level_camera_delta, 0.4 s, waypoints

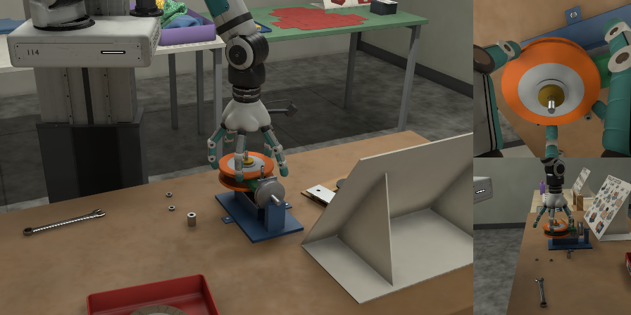R 23 563 1107, 0 100 0, -74 0 -68, 117, tips 0 -68 147, 89 -29 145, 38 53 146, -39 53 147, -94 -30 144. Camera 664, 0 45 89, 100 -1 0

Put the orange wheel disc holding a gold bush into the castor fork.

R500501500500500500509t500495500i500500500m503505500r497505500l500500500
